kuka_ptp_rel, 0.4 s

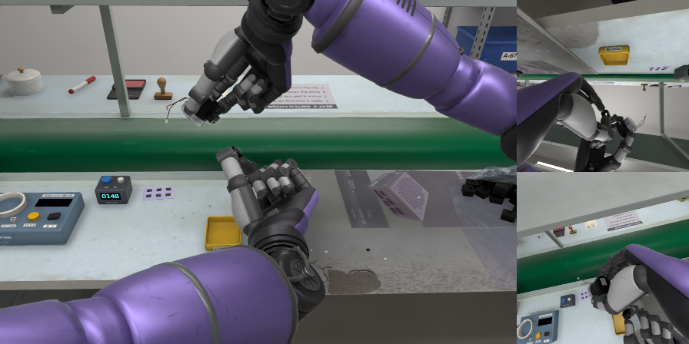R joints 30 13 -30 103 2 -96 118, 846 -187 249, 45 50 -74, 32 -87 -39, 49, tips 26 43 217, 41 118 219, 11 118 218, -18 75 98, -39 74 89. L joints 54 9 -114 82 -59 -53 -17, 734 -169 182, 85 -29 44, -9 74 66, 7, tips 30 -58 196, 30 -104 198, 11 -79 110, -18 -75 98, -39 -73 89. Torso joints 653. Camera 226 309 626, 56 -60 -57, -72 -69 1

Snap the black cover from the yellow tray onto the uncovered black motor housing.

R: PTP_REL {A1 0.43, A2 0.59, A3 -0.74, A4 -0.10, A5 0.72, A6 0.42, A7 0.76}
R: GRIP(33.9)
L: PTP_REL {A1 2.36, A2 -0.09, A3 1.27, A4 -1.52, A5 1.20, A6 2.99, A7 1.04}
L: GRIP(0.0)
